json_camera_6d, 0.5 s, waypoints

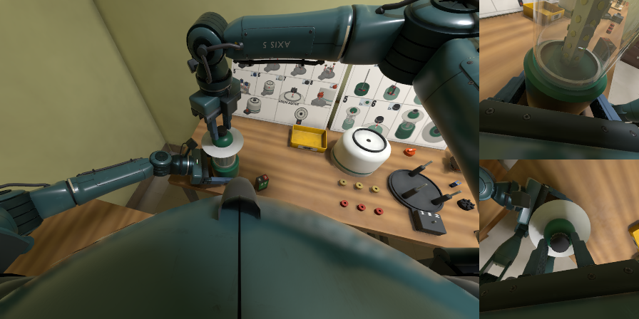R -49 -78 469, 0 57 82, 63 -64 44, 38. L -44 28 622, 91 8 41, 18 80 -56, 90. Base. Head 0 55. Camera 550, 0 -57 -82
{"right": {"position": [-0.049, -0.078, 0.469], "rotation": [-0.776, -0.517, 0.361, 0.631, -0.638, 0.442], "gripper": 0.038}, "left": {"position": [-0.044, 0.028, 0.622], "rotation": [0.370, -0.589, -0.719, 0.185, 0.805, -0.564], "gripper": 0.090}, "base": [0.000, 0.000, 0.000], "head": [-0.001, 0.959]}

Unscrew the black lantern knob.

{"right": {"position": [-0.048, -0.077, 0.470], "rotation": [-0.653, -0.620, 0.435, 0.757, -0.536, 0.373], "gripper": 0.044}, "left": {"position": [-0.042, 0.028, 0.623], "rotation": [0.369, -0.590, -0.719, 0.184, 0.804, -0.565], "gripper": 0.080}, "base": [0.000, 0.000, 0.000], "head": [-0.001, 0.959]}
